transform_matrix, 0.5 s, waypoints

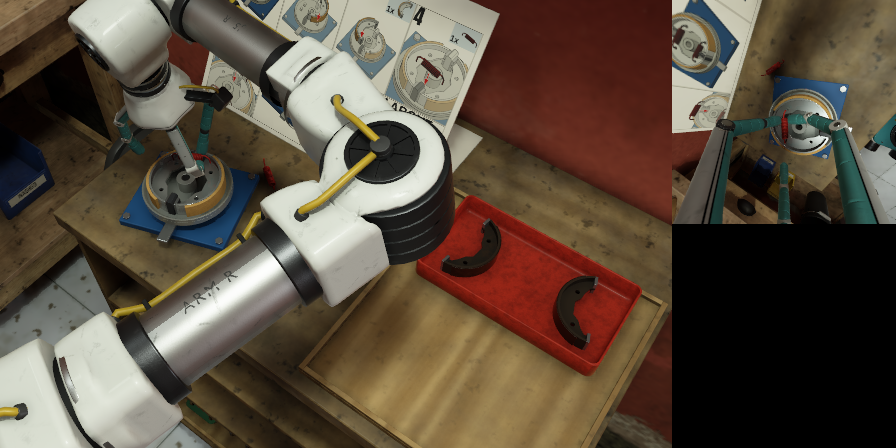R 558 -27 83, 28 4 -96, -94 23 -26, 57, tips 0 -11 199, 11 6 200, -71 41 200. Base. Camera 43 -523 858, 52 28 -81, 47 -88 0
matrix: -0.209 -0.938 0.277 0.558 -0.973 0.229 0.040 -0.027 -0.101 -0.262 -0.960 0.083; gripper: 0.057; thumb: 0.000 -0.011 0.199; index: 0.011 0.006 0.200; middle: -0.071 0.041 0.200
base: 0.000 0.000 0.000

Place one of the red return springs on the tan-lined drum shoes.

matrix: -0.236 -0.931 0.278 0.560 -0.967 0.253 0.028 -0.025 -0.096 -0.262 -0.960 0.068; gripper: 0.042; thumb: 0.000 -0.007 0.198; index: 0.007 0.000 0.198; middle: -0.072 0.041 0.200
